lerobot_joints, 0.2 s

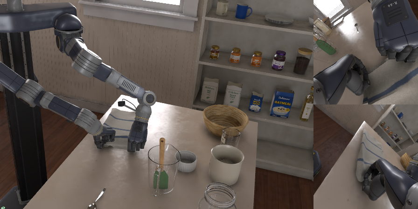R joints -49 62 40 28 5 -85 -99, 432 240 -4, 3 8 -100, -58 81 5, 0, tips 15 38 105, 20 45 105, 7 45 63, -10 43 56, -22 41 51. L joints 0 90 125 74 -70 -75 -117, 505 338 -4, -12 -6 -99, -80 60 7, 0, tips 18 -39 104, 20 -48 107, 7 -44 68, -10 -40 60, -21 -40 55. Torso joints 659. Camera 1602 -218 904, -75 46 -48, 48 87 7
{"right_j1.pos": -49.0, "right_j2.pos": 62.1, "right_j3.pos": 40.2, "right_j4.pos": 28.1, "right_j5.pos": 5.2, "right_j6.pos": -85.2, "right_j7.pos": -99.3, "right_grip.pos": 0, "right_thumb_x.pos": 15.4, "right_thumb_y.pos": 37.7, "right_thumb_z.pos": 105.0, "right_index_x.pos": 20.4, "right_index_y.pos": 44.8, "right_index_z.pos": 104.6, "right_middle_x.pos": 6.8, "right_middle_y.pos": 44.6, "right_middle_z.pos": 62.6, "right_ring_x.pos": -9.9, "right_ring_y.pos": 43.1, "right_ring_z.pos": 55.7, "right_little_x.pos": -21.7, "right_little_y.pos": 41.4, "right_little_z.pos": 50.5, "left_j1.pos": -0.5, "left_j2.pos": 90.0, "left_j3.pos": 125.2, "left_j4.pos": 73.6, "left_j5.pos": -70.3, "left_j6.pos": -75.5, "left_j7.pos": -117.2, "left_grip.pos": 0, "left_thumb_x.pos": 18.2, "left_thumb_y.pos": -38.8, "left_thumb_z.pos": 103.9, "left_index_x.pos": 19.8, "left_index_y.pos": -48.4, "left_index_z.pos": 107.1, "left_middle_x.pos": 6.7, "left_middle_y.pos": -43.8, "left_middle_z.pos": 67.7, "left_ring_x.pos": -9.6, "left_ring_y.pos": -39.9, "left_ring_z.pos": 60.3, "left_little_x.pos": -21.0, "left_little_y.pos": -39.9, "left_little_z.pos": 55.0, "t1.pos": 659.0}

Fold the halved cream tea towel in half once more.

{"right_j1.pos": -48.7, "right_j2.pos": 62.0, "right_j3.pos": 40.2, "right_j4.pos": 27.2, "right_j5.pos": 5.1, "right_j6.pos": -84.5, "right_j7.pos": -99.7, "right_grip.pos": 0, "right_thumb_x.pos": 20.1, "right_thumb_y.pos": 57.4, "right_thumb_z.pos": 91.4, "right_index_x.pos": 24.3, "right_index_y.pos": 28.6, "right_index_z.pos": 90.7, "right_middle_x.pos": 6.8, "right_middle_y.pos": 44.7, "right_middle_z.pos": 62.6, "right_ring_x.pos": -10.3, "right_ring_y.pos": 42.7, "right_ring_z.pos": 55.7, "right_little_x.pos": -20.9, "right_little_y.pos": 40.5, "right_little_z.pos": 51.3, "left_j1.pos": -0.4, "left_j2.pos": 89.6, "left_j3.pos": 125.3, "left_j4.pos": 73.1, "left_j5.pos": -70.3, "left_j6.pos": -75.2, "left_j7.pos": -117.0, "left_grip.pos": 0, "left_thumb_x.pos": 20.2, "left_thumb_y.pos": -58.3, "left_thumb_z.pos": 92.2, "left_index_x.pos": 24.7, "left_index_y.pos": -28.4, "left_index_z.pos": 89.1, "left_middle_x.pos": 6.7, "left_middle_y.pos": -43.9, "left_middle_z.pos": 64.7, "left_ring_x.pos": -9.6, "left_ring_y.pos": -40.4, "left_ring_z.pos": 57.8, "left_little_x.pos": -20.8, "left_little_y.pos": -39.9, "left_little_z.pos": 53.7, "t1.pos": 658.3}
